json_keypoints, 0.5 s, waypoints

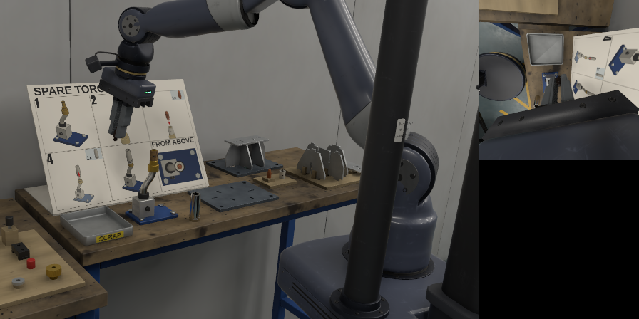R 482 395 210, 15 16 -98, 84 50 21, 10. Base. Camera -654 675 513, 86 -43 -29, -43 -90 8
{"arm": {"points": [464.7, 375.5, 327.5, 469.7, 387.2, 207.3, 494.8, 402.0, 213.4]}, "base": [0.0, 0.0, 0.000]}

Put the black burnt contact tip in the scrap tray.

{"arm": {"points": [447.4, 394.6, 270.3, 467.1, 428.8, 156.5, 486.2, 423.7, 160.1]}, "base": [-0.2, 0.0, 0.000]}
